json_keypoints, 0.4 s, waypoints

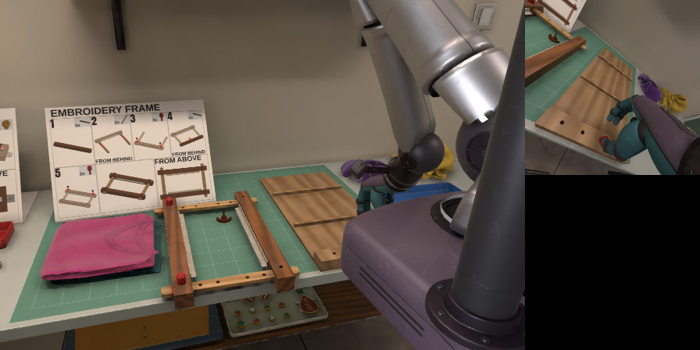R 378 -75 90, 0 0 -100, 98 -19 0, 32, tips 15 24 124, 24 70 125, 7 70 125, -10 40 66, -21 39 60. Base. Camera -244 441 538, 85 -35 -40, -37 -93 2
{"arm": {"points": [378.2, -74.3, 210.4, 352.9, -69.8, 90.4, 403.7, -79.7, 90.4], "thumb": [15.3, 23.6, 123.8], "index": [23.6, 70.1, 125.1], "middle": [6.5, 70.4, 125.1], "ring": [-9.9, 40.4, 66.1], "little": [-21.4, 39.0, 59.5]}, "base": [0.0, 0.0, 0.000]}

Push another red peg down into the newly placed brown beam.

{"arm": {"points": [368.1, -88.2, 193.8, 342.3, -85.0, 73.8, 394.1, -90.8, 73.8], "thumb": [15.5, 23.3, 123.9], "index": [23.7, 70.4, 125.0], "middle": [6.5, 70.8, 124.9], "ring": [-9.9, 40.4, 66.2], "little": [-21.1, 39.7, 59.4]}, "base": [-0.1, -0.1, 0.000]}
